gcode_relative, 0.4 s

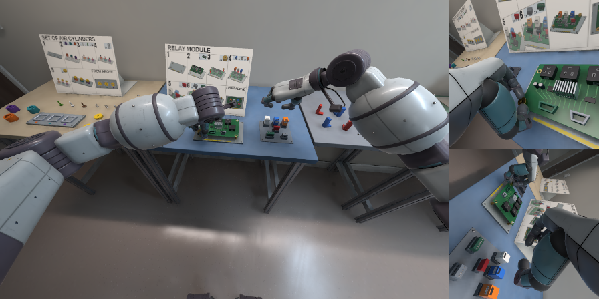R 767 -194 129, 50 -1 -86, 12 99 6, 17, tips 24 31 133, 26 84 135, 9 54 93. L 699 132 30, 3 3 -100, -74 -67 -5, 3, tips 24 -42 132, 27 -76 134, 9 -54 89. Base. Camera 228 3 493, 64 2 -77, 4 -100 0

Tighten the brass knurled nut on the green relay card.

T1 G91 G1 X0.0 Y0.0 Z0.0 A0.0 B0.0 C0.0 S17.6
T2 G91 G1 X2.1 Y-0.8 Z0.1 A0.1 B0.1 C-11.7 S0.5
T2 M100 (thumb) -0.4 -1.5 -0.7
T2 M100 (middle) 0.0 -0.1 -6.0
